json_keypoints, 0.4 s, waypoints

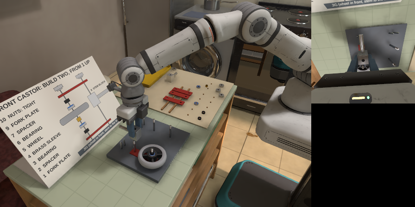R 485 559 923, 0 0 -100, 9 -100 0, 29. Camera 87 975 1453, 48 -65 -59, -81 -59 -1
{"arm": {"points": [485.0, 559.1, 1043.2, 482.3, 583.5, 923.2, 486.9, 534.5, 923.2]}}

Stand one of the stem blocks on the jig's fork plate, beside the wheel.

{"arm": {"points": [484.1, 563.6, 1039.5, 482.2, 582.9, 919.6, 485.8, 545.0, 919.5]}}
